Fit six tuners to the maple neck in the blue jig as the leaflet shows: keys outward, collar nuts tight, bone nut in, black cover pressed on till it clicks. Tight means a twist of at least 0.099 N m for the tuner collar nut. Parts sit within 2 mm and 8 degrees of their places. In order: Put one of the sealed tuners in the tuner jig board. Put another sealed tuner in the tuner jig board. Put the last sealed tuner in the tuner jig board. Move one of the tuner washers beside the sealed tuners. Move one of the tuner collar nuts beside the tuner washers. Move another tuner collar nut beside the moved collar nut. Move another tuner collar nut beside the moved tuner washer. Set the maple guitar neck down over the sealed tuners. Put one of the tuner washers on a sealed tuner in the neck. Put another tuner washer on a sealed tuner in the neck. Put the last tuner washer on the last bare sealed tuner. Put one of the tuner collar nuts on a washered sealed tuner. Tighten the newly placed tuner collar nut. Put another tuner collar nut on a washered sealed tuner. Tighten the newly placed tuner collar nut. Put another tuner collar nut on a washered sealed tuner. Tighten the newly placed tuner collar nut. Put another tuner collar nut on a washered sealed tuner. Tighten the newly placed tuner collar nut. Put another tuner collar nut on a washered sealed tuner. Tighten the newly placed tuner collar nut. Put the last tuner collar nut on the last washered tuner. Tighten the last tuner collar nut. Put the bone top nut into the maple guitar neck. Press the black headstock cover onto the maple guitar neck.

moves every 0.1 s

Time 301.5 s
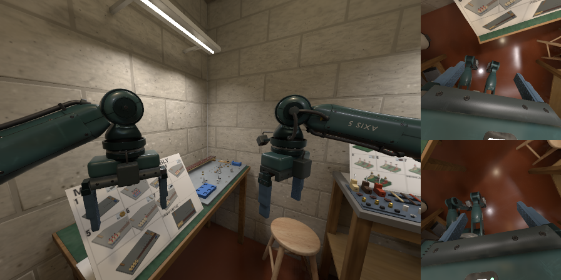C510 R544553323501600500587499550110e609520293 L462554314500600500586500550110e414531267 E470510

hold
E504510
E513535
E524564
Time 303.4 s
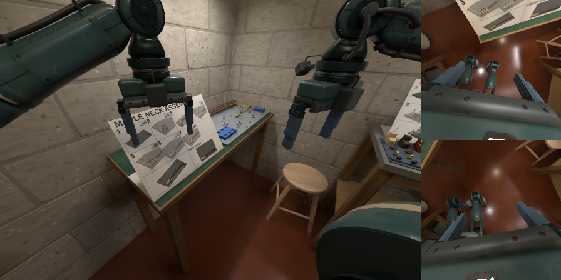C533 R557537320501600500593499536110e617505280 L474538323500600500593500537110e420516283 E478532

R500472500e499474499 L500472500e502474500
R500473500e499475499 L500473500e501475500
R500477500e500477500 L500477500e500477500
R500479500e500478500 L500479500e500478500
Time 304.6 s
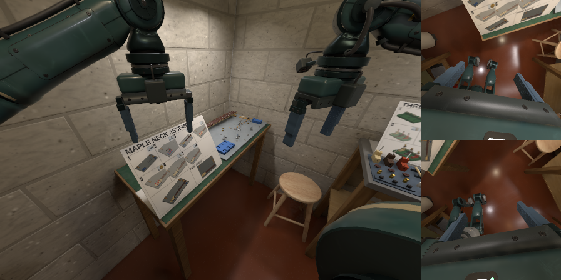C532 R555544318501600500593499536110e615512279 L473544322500600500593500537110e419523282 E478532

R500481500e500481500 L500481500e500481500
R500482500e500481500 L500482500e500481500
R500482500e501481500 L500482500e499481500
R500482500e501481501 L500482500e499481500
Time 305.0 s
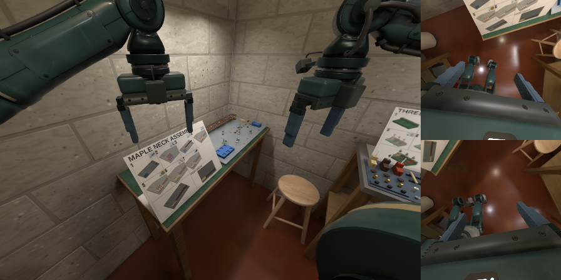C532 R556540317501600500593499537110e616509278 L473541320500600500593500537110e419520280 E478532

R500484500e502483501 L500484500e498483501
R500490500e501488501 L500490500e498488500
hold
hold
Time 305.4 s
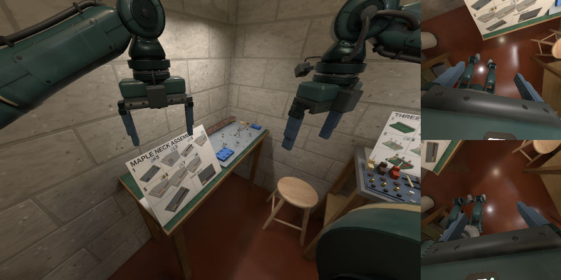C532 R559539315501600500593499537110e619505276 L476539318500600500593500537110e421516278 E478532

R500499500
hold
hold
L500499500
B501499501
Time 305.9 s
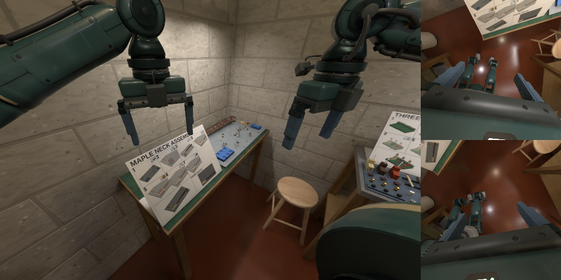C532 R559538315501600500593499537110e619505275 L476539318500600500593500537110e421516278 E478532

B503496502
B505493504
B506490505
B508488507
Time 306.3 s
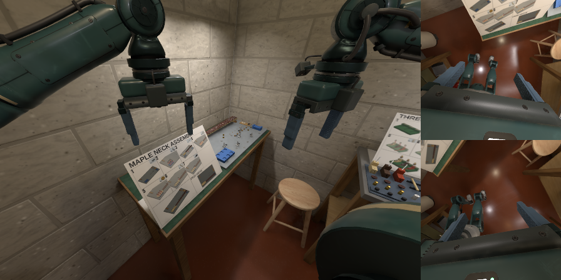C532 R558540321501600500593499537110e618507281 L476540324500600500593500538110e421517283 E478532

B510485508
B512483510
B514480512
B515478513
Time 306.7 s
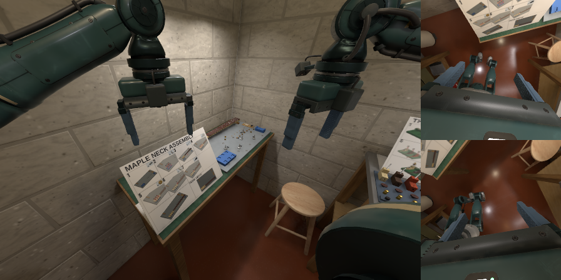C532 R555544319501600500593499537110e616511278 L473544321500600500592500538110e418522280 E478532

B517475514
B518473515
B520471516
B521469517
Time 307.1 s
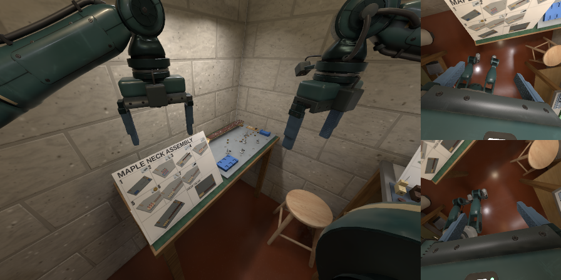C532 R553540319501600500593499538110e613507279 L471541321500600500592500539110e416518279 E478532

B522468519
B523466520
B524465520
B526463521
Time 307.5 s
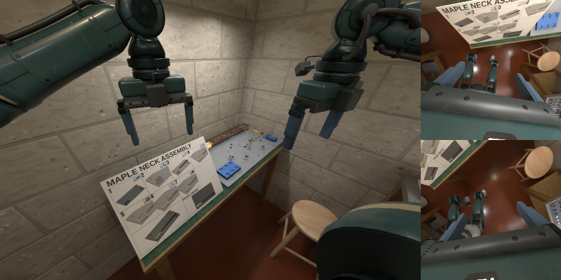C532 R553548321501600500593499538110e613515280 L471548323500600500592500538110e416526281 E478532

B526462521
B527461522
B528460523
B528460523
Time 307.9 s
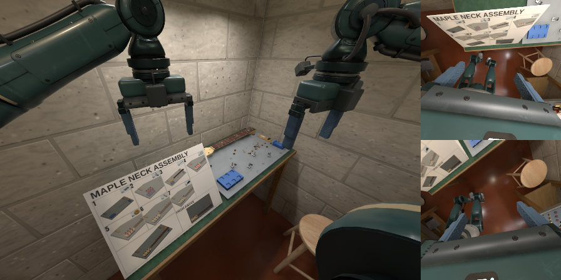C532 R556539318501600500592499538110e615506276 L473539319500600500592500539110e418517277 E478532

B529459524
B529459524
B529459524
B528459523
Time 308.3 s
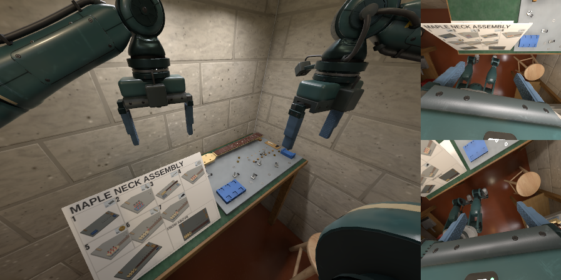C532 R556541322501600500592499538110e616508280 L473542323500600500592500539110e419519280 E478532

B528459523
B528460523
B528460523
B527461522
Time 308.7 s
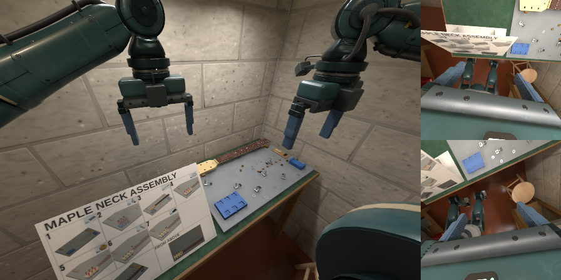C532 R558544321501600500593499538110e618511280 L475544323500600500592500539110e420522281 E478532

B526462522
B525463521
B525464521
B524466519
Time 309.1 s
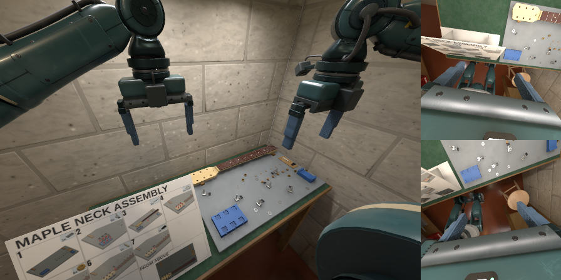C532 R560548322501600500593499537110e620514280 L477548324500600500593500538110e422525283 E478532

B523468519
B521469518
B520471517
B519473515
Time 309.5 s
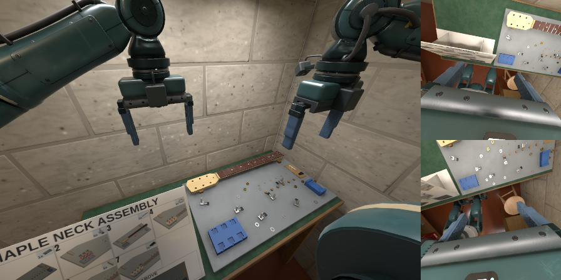C532 R556549318501600500593499537110e615516277 L473549320500600500593500538110e418527279 E478532

B517475514
B515477513
B514479512
B512482510
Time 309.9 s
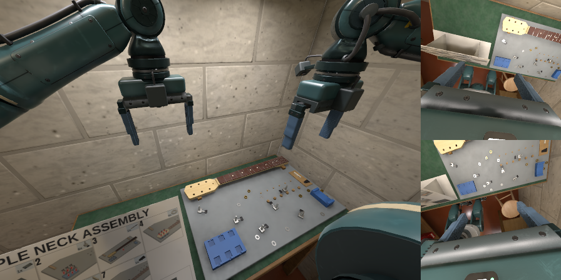C532 R555544320501600500593499537110e615511280 L473544322500600500593500538110e418522281 E478532

B510485508
B509487507
B507490506
B505493504
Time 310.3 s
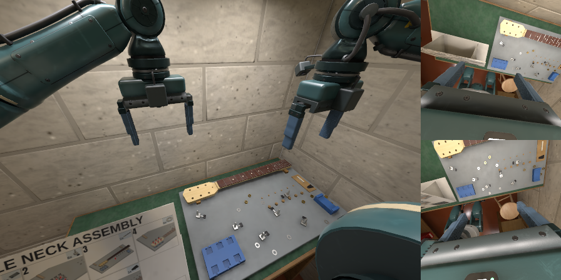C533 R557545317501600500593499537110e617511277 L474545319500600500593500538110e419522279 E478532

B503496503
hold
hold
hold
hold
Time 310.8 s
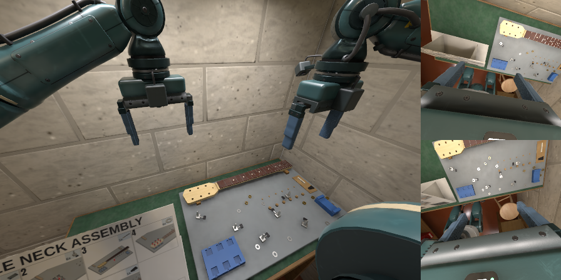C532 R555544318501600500593499536110e615510278 L473544321500600500593500537110e418521281 E478532

hold
hold
R500501501500501500500
R501502502500503501500
R503505504499507503500
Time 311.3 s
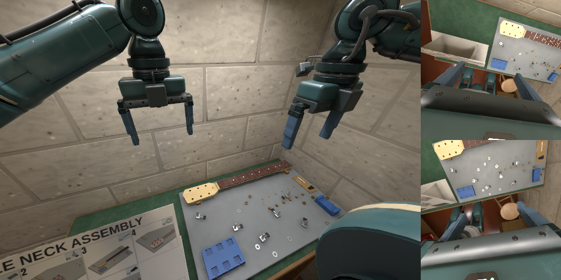C532 R555544318500600500594500534110e615511278 L472544321500600500593500537110e418521281 E478532

R505508507499511504500
R506511509498515505500
R506514511498518506500e507517500
R506518512497521507500
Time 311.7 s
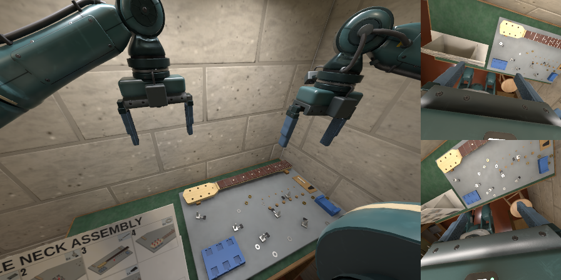C532 R558549322492600498599509511110e618517279 L472544321500600500593500537110e418521281 E478532

R505521514496523507500
R503526515494526508500
R500530516493527508500e504532508
R495534516491528507500e503533509
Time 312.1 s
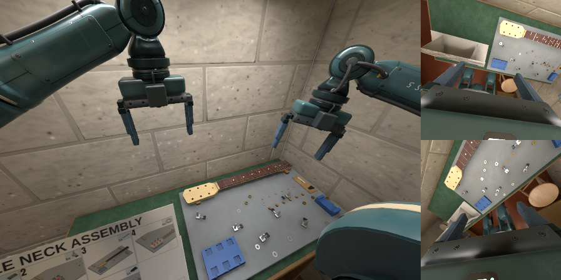C532 R559561329479598495594519472110e621531281 L473544321500600500593500537110e418521281 E478532

R491537516489529506500e500535513
R484540516488528506500e495538517
R478542515487527504500e491539520 Le500501500
R471543512486526502500e488537522
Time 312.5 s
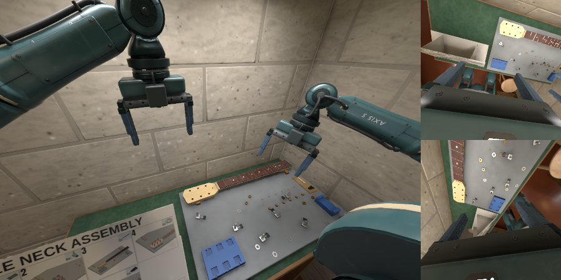C532 R552578335468594488573516434110e619546288 L472544321500600500593500537110e418521281 E478532

R464542510486525501500e482536525
R459542507485524499500e479532526
R454541504486522497500e474529528
R450538501488520494500e470524530
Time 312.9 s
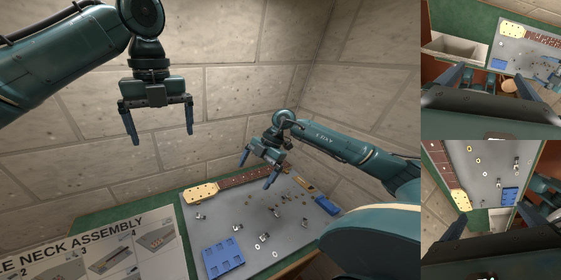C532 R534596338465592480547498412110e610560300 L472544321500600500593500537110e418522281 E478532

R448535497490519492500e467519530
R448532494492517491500e465514529
R450529492494516490500e463509528
R453527491496514489500e462504527
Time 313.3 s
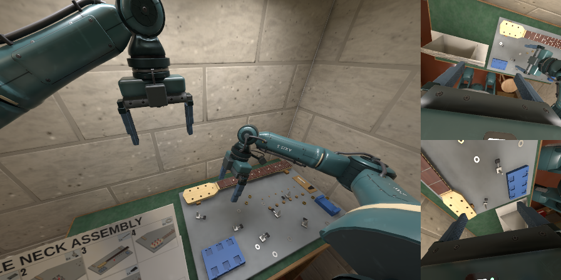C532 R513609336473593477523483404110e595567312 L473544321500600500593500537110e418521281 E478532

R456524491499513489500e461500525
R462521491502512489500e461497522
R466519491504512489500e463494519
R471518493505511490500e465491517
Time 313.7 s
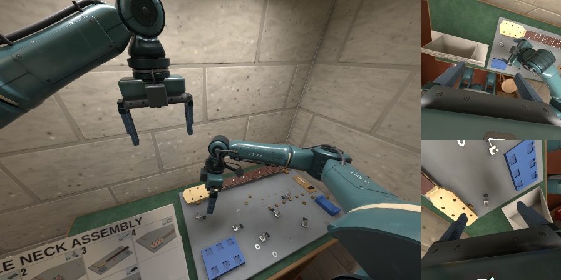C532 R497618333485597483503483402110e579566322 L472544321500600500593500537110e418522281 E478532

R476515495506509491500e468490514
R480513496507508492500e472491511
R484510498507507493500e474490509
R488509499506506494500e478490507
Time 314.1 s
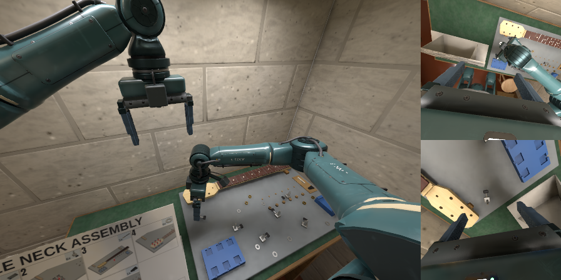C532 R489624331496600493490493401110e566562327 L472544321500600500593500537110e418522281 E478532

R491506500506505496500e483491505
R493505500505504497500e486492504
R495503500504503498500
R498502501
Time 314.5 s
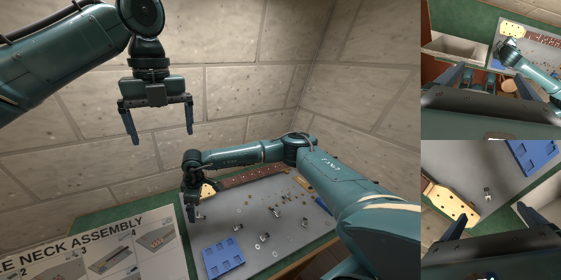C532 R486625331500600500485500401110e560559329 L472544321500600500593500537110e418521281 E478532

hold
R500500500
hold
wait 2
R500496500
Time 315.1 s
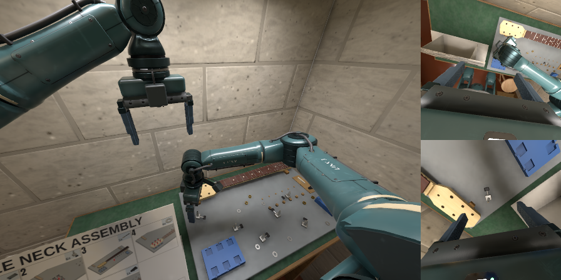C532 R486625332500600500485500401110e560559329 L473544321500600500593500537110e418521281 E478532

R500494500500500500460
R500503500500500500460
R500515500500500500460
R499521500500500499460
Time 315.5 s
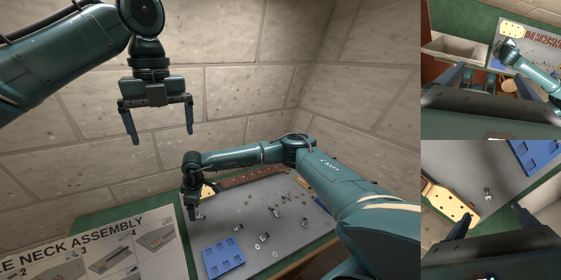C532 R486628332500600500485500401088e560559329 L473544321500600500593500537110e418521281 E478532

R499518500500500500460
R500513499500500500460
R501509500500500500460
hold
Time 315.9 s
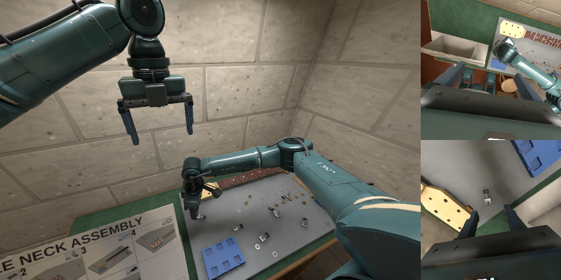C532 R486633332500600500485500401052e559562328 L472544321500600500593500537110e418521281 E478532

hold
R500500500
hold
R500501500500500500493
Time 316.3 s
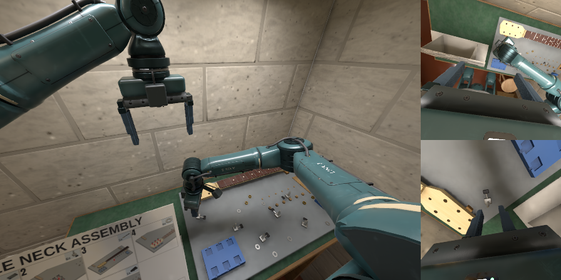C532 R486633332500600500485500401030e559562328 L472544321500600500593500537110e418521281 E478532

R500503500
R500506500
R501511500500501500500
R501514501
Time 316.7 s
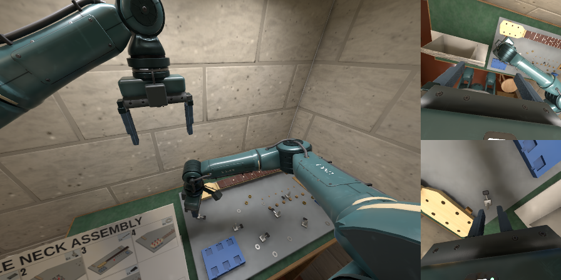C532 R486637332500600500484500401027e559564328 L472544321500600500593500537110e418521281 E478532

R501516501500501500500
R501515500
R501515500
R500514500
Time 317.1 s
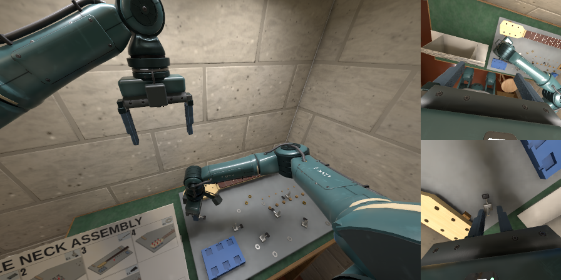C532 R487643332501600500483500401027e558567327 L472544321500600500593500537110e418521281 E478532

R500511500
R500507500
hold
R500501500
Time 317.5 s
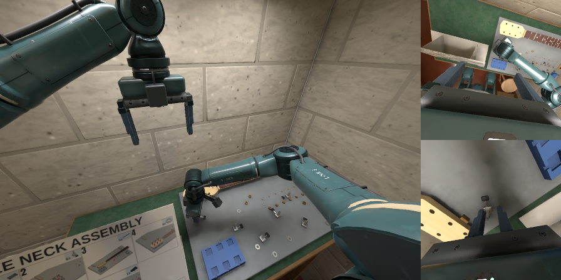C532 R487646332500600500483500401027e558568327 L473544321500600500593500537110e418521281 E478532

R500500500500501500482
hold
hold
hold
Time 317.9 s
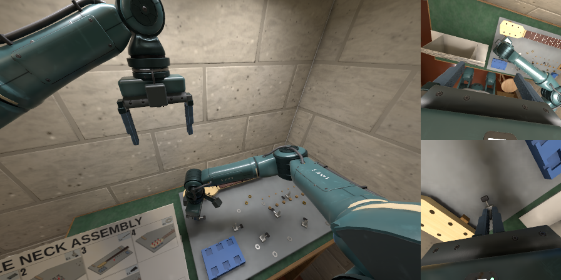C532 R487646332500600500483500402008e558568327 L472544321500600500593500537110e418521281 E478532

hold
hold
R500500500500500500519
hold
hold
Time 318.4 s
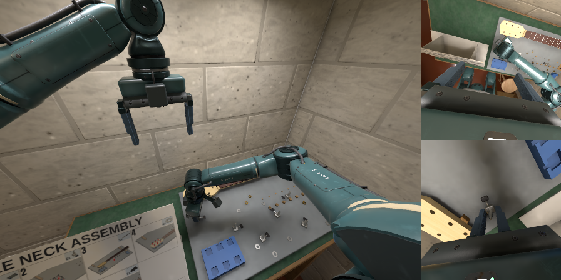C532 R487646332501600500483500402026e558568327 L472544321500600500593500537110e418521281 E478532

hold
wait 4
R500494500
R500488500
R500480500
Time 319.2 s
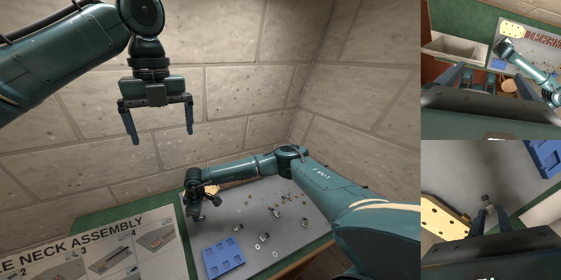C532 R487643332500600500483500402027e558567327 L472544321500600500593500537110e418521281 E478532

R500476500
R500477500
R500483500500499500507
R500494501
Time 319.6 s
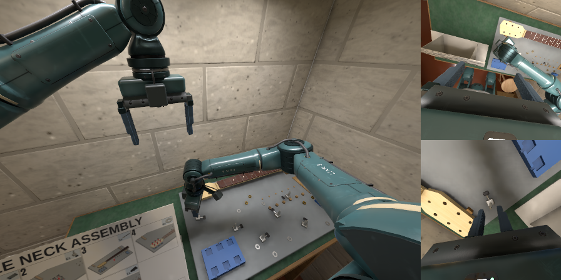C532 R487634332500600500483500401032e559563328 L472544321500600500593500537110e418521281 E478532

R500503500
hold
hold
hold
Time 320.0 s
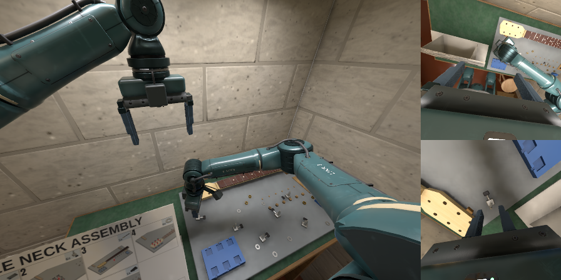C532 R487635332500600500483500401034e559564328 L472544321500600500593500537110e418521281 E478532

R500504499500496500493
R500509498500492500500
R500514497500487500500e498501500
R499515497500485500500
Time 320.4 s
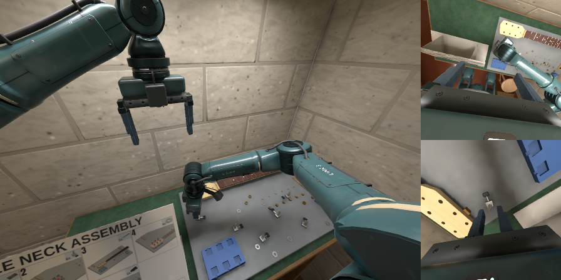C532 R487638331500600500494500400027e559564328 L473544321500600500593500537110e418521281 E478532

R499516498501488500500
R500516499500493500500
R500513500
R500508500
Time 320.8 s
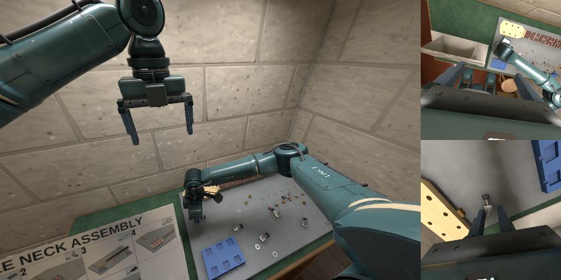C532 R487645331500600500506500400027e557567327 L473544321500600500593500537110e418521281 E478532

R500504500
hold
hold
R500500500500500501482
hold
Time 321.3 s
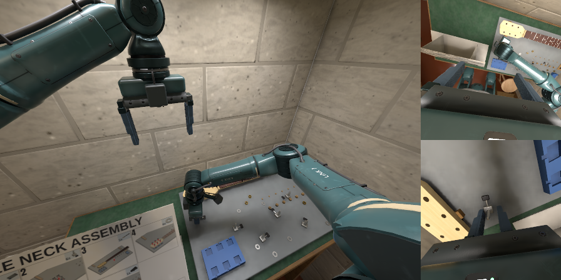C532 R487646331500600500506500400027e557567327 L472544321500600500593500537110e418521281 E478532

hold
hold
hold
hold
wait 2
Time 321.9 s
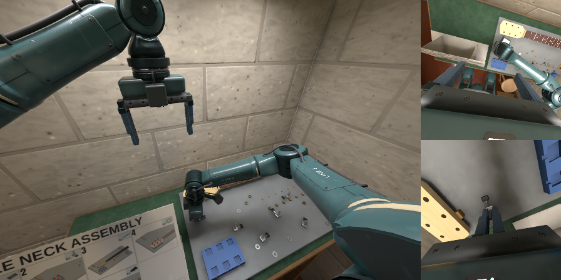C532 R487646331499600500506500400009e558567327 L472544321500600500593500537110e418521281 E478532

R500500500500500500518
hold
hold
hold
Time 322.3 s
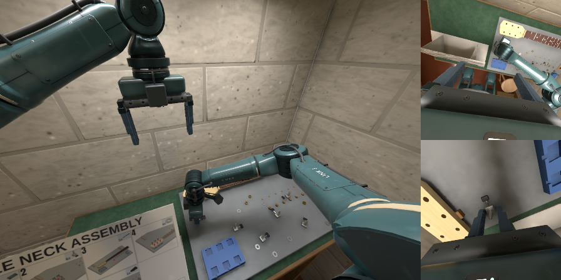C532 R487646331499600500506500400027e558567327 L472544321500600500593500537110e418521281 E478532

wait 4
R500495500
R500488500
R500480500
R500476500
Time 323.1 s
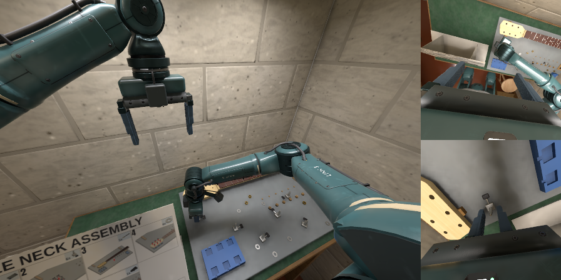C532 R487641331499600500506500400027e558565328 L472544321500600500593500537110e418521281 E478532

R500477500500500499500
R500483500500500499507
R500493499
R500502500
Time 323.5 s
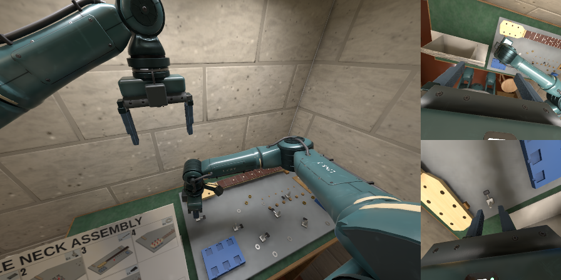C532 R486634331500600500506500400034e559562328 L472544321500600500593500537110e418521281 E478532

R500505500
R500503500
hold
hold
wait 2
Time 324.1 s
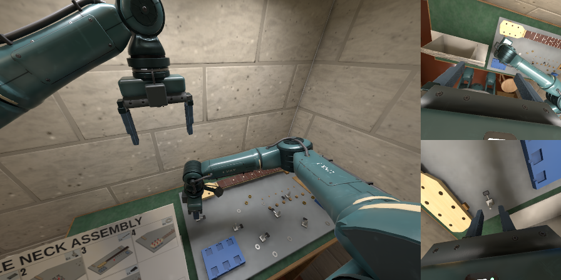C532 R487635330500600500506500400034e559562328 L472544321500600500593500537110e418521281 E478532

R500504500500496500493
R501508499500493500500
R501513497500489500500
R501515497500487500500
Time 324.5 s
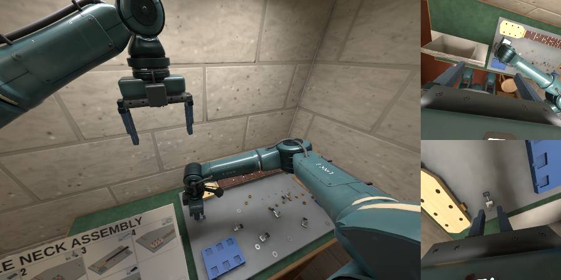C532 R487638330500600500515500401027e559564328 L473544321500600500593500537110e418521281 E478532

R501516498500490500500
R500515499500495500500
R500512499500498500500
R500509500
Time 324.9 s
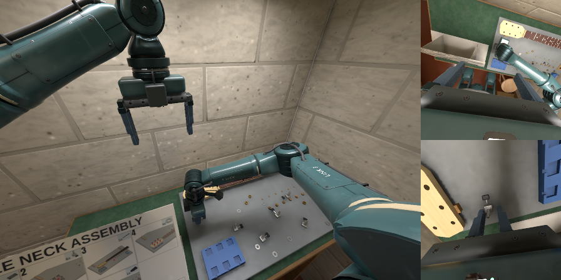C532 R487645329500600500525500403027e558566327 L472544321500600500593500537110e418521281 E478532

R500505500
hold
hold
R500500500500500500482
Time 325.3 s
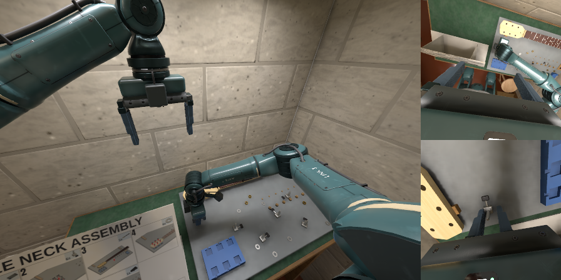C532 R487646329500600500525500403026e557567327 L472544321500600500593500537110e418521281 E478532

hold
hold
hold
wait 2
R500500500500500500519
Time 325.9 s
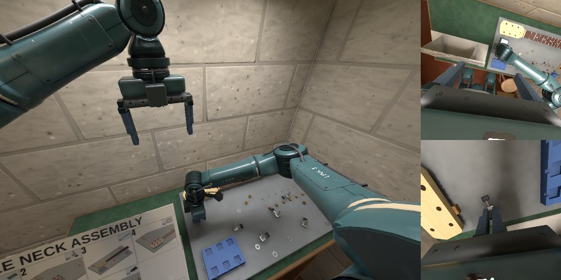C532 R487646329500600500525500403007e557567327 L472544321500600500593500537110e418521281 E478532

hold
hold
hold
hold
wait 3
